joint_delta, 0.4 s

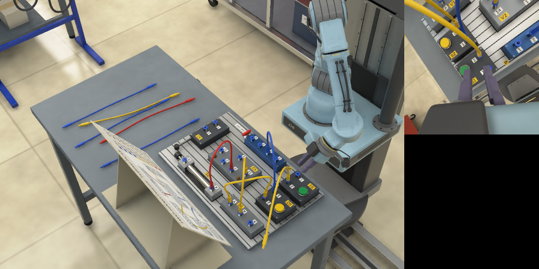R joints -16 20 39 128 -87 61 116, 409 230 130, 55 -24 -80, -43 -90 -2, 20. Torso joints 456. Base. Camera 1201 881 1398, -37 -56 -74, -80 60 -5

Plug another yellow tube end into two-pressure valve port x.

R487532507343639614394500 B500500500
